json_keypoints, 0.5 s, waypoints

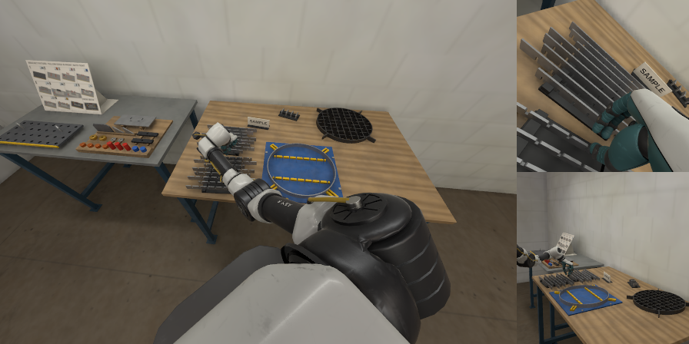R 641 -302 72, 0 -1 -100, 75 -66 0, 12, tips 15 33 124, 23 60 126, 6 60 125, -10 40 66, -21 39 59. Base. Head -38 52. Camera 56 -41 698, 48 -38 -79, -62 -79 1
{"arm": {"points": [641.5, -301.0, 191.8, 629.3, -291.2, 71.8, 653.2, -312.2, 71.8], "thumb": [15.2, 33.2, 124.3], "index": [23.3, 59.8, 125.8], "middle": [6.1, 60.2, 125.4], "ring": [-9.8, 40.1, 66.2], "little": [-21.2, 39.1, 59.4]}, "base": [0.0, 0.0, 0.000], "head": [-0.664, 0.908]}

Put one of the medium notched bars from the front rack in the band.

{"arm": {"points": [639.2, -307.7, 189.8, 627.0, -297.0, 69.8, 651.2, -318.3, 69.8], "thumb": [14.9, 33.3, 124.3], "middle": [6.0, 60.2, 125.4], "ring": [-9.9, 40.2, 65.8], "little": [-21.4, 39.5, 59.1]}, "base": [2.5, 7.2, 0.012]}
